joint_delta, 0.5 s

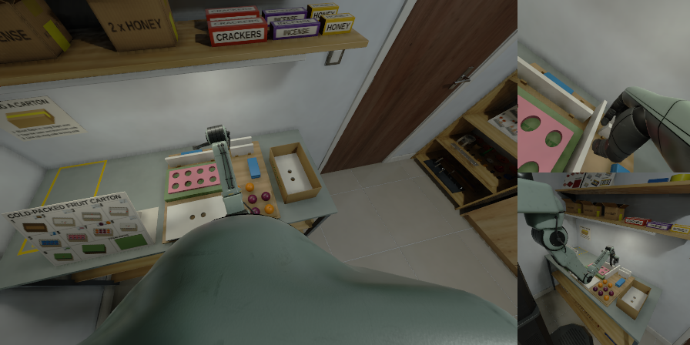R joints -5 24 97 -3 -83 4, 711 64 169, 0 -1 -100, 100 1 0, 18, tips 19 30 149, 20 82 150, 8 52 89, -13 48 79. Torso joints 684. Base. Head -12 57. Camera 98 -14 871, 53 -11 -84, -20 -98 0

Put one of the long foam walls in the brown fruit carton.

R398582347438565600501t500500501i500500500m500500500r500500500 B500500500 E499500
